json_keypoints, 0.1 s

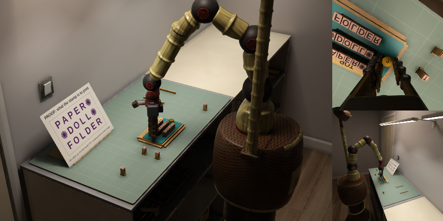R 473 132 965, -1 0 -100, -53 85 0, 23. Base. Camera -504 1770 2228, 42 -75 -51, -87 -49 0
{"arm": {"points": [474.6, 132.1, 1084.7, 484.8, 113.6, 964.6, 461.9, 150.2, 964.8]}, "base": [0.0, 0.0, 0.000]}

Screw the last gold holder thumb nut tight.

{"arm": {"points": [473.8, 131.0, 1085.0, 487.4, 108.5, 964.9, 459.1, 153.8, 965.1]}}
